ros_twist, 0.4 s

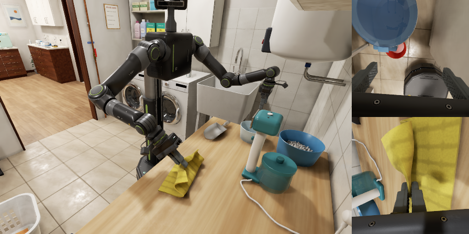R 519 -523 947, 73 17 -67, -65 -15 -75, 4. L 640 234 975, 0 0 -100, 0 -100 0, 110. Camera 777 -953 1416, -51 72 -47, 81 58 3

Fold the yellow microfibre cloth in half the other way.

right_twist: {linear: {x: -0.040, y: -0.009, z: -0.042}, angular: {x: 0.06, y: -0.24, z: 0.01}}
right_gripper: {position: 0.000}
left_twist: {linear: {x: 0.000, y: 0.000, z: 0.000}, angular: {x: 0.00, y: 0.00, z: 0.00}}
left_gripper: {position: 0.110}
